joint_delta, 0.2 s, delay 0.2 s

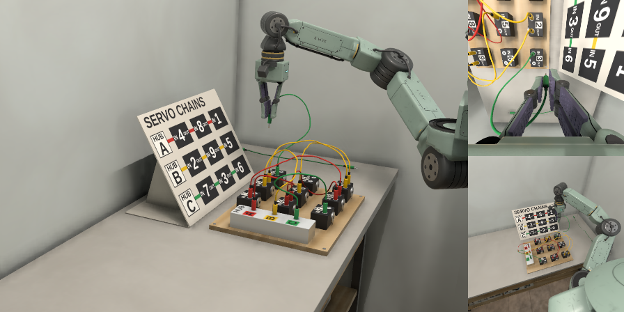R joints 54 121 -77 81 -61 106 -56, 732 -64 229, 0 0 -100, 100 0 0, 10. Torso joints 601. Base. Camera 175 1448 604, 38 -87 -30, -91 -41 3

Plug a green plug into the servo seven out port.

R435510538497511534584495 B500500500
